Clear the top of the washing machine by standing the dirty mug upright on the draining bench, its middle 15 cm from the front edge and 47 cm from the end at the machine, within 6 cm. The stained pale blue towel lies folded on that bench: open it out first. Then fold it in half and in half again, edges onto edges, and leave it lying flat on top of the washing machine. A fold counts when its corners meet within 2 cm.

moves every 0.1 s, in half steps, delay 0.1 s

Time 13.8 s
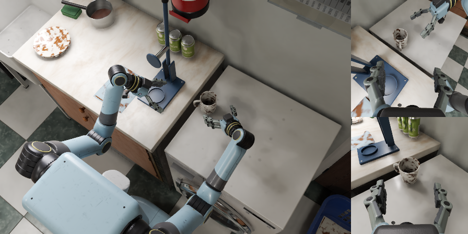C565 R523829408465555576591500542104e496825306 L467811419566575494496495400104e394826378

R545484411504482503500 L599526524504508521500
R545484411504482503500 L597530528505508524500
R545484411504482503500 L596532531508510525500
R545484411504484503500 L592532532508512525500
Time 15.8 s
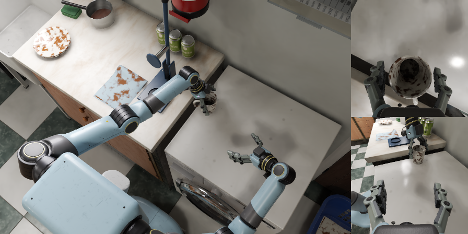C565 R541822370446550568578500563104e521818275 L514846429538592492481499402104e430787384

hold
hold
L499500498500500500460
L499498498500500500460
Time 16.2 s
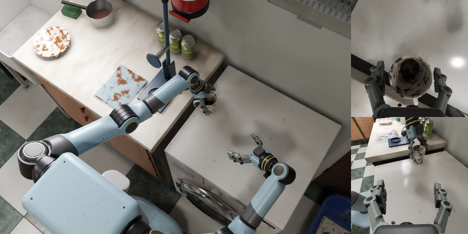C565 R541822370446550568578500563104e521818275 L514846429538592492481500402104e430786385

L500498500500500500460
L500498500500500500460
L498500501500500500460
L498500501500500500490
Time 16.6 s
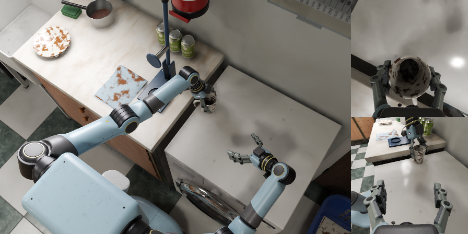C565 R541822370446550568578500563104e521818275 L514846429538592492481500402082e430786385

L498500501500500500490
L500500500502500499490
hold
hold
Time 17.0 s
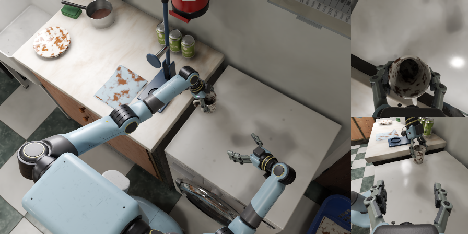C565 R541822370446550568578500563104e521818275 L514846429539592492481500402078e430787384

hold
hold
L500500500
hold
hold
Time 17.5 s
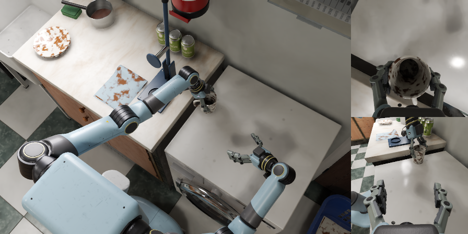C565 R541822370446550568578500563104e521818275 L514846429539592492481500402078e430787384

L495472503500504500500
L489444505500506500500
L479430504500506500500
L463434498500504500500
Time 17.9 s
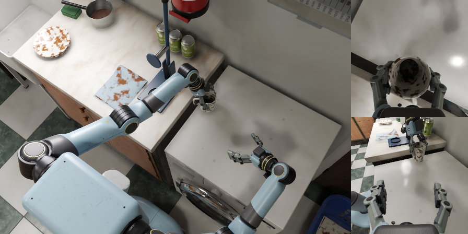C565 R542822370446550568578500563104e521818275 L513841429538592491479500402078e429788384

L443442493499500498500
L424452486498496496500
L413458483499488494500
L407462484498484492500
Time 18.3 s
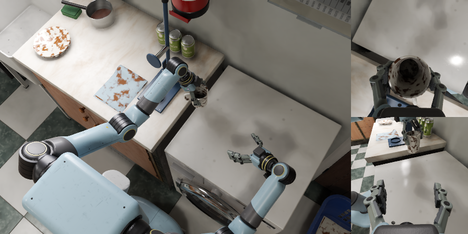C565 R541822370446550568578500563104e521818275 L502829428540591492479500402078e424800380

L403468488497480490500
L401476494496478488500
L400484501497480490500
L399490508499482489500
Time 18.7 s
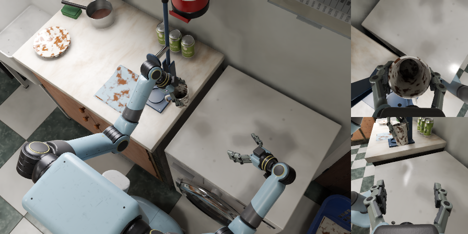C565 R541822370446550568578500563104e521818275 L481822426548588498494501400078e413816376

L397494513498482492500
L396496516498484496500
L394496517500486500500
L394498517499490503500
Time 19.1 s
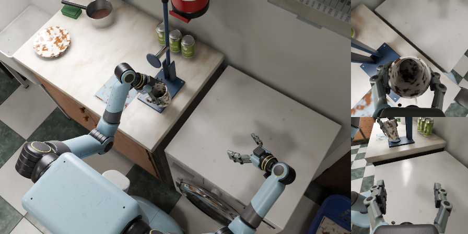C565 R541822370446550568578500563104e521818275 L459821429553585504508500400078e394825380

L396498520499492507500
L399500526498492510500
L402500533497492513500
L404502541497494513500
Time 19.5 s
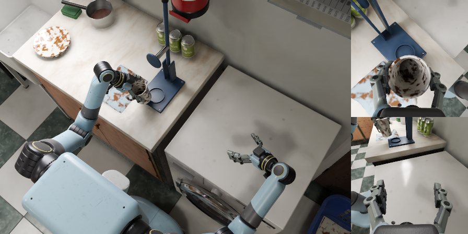C565 R541822370446550568578500563104e521818275 L437821433549587507515500401078e369826388

L408502553499492512500
L411502560499490512500
L414502561500490509500
L414502561500488504500
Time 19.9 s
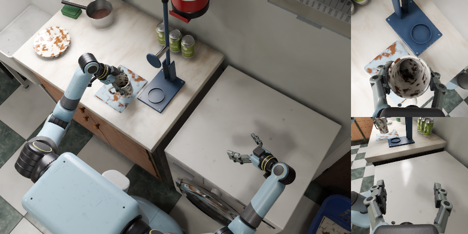C565 R541822370446550568578500563104e521818275 L417822445540591508521500402078e348817396

L413502559499488503500
L415502558501488502500
L416504560503488501500
L416508560500488500500
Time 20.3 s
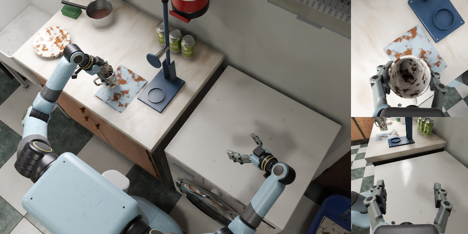C565 R541822370446550568578500563104e521818275 L398823458537592511529500404078e330806399

L416512560500488500500
L419518556501488502500
L428520549503490501500
L442524540503492501500
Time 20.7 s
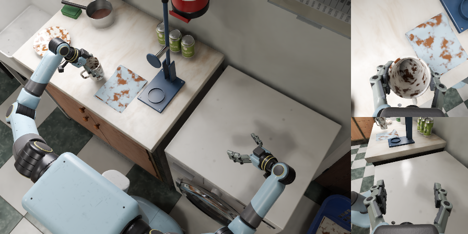C565 R541822370446550568578500563104e521818275 L380827471537592514537499407078e319797398

L467528523501494502500
L490528507
L501518497
hold
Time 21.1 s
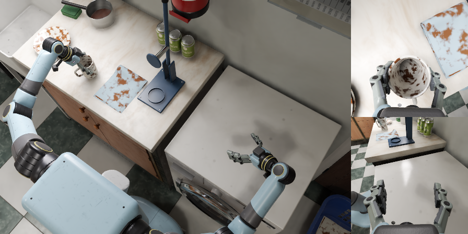C565 R541822370446550568578500563104e521818275 L372833477536592516541500409078e318796398

L501500497
hold
L502502499500500500514
hold
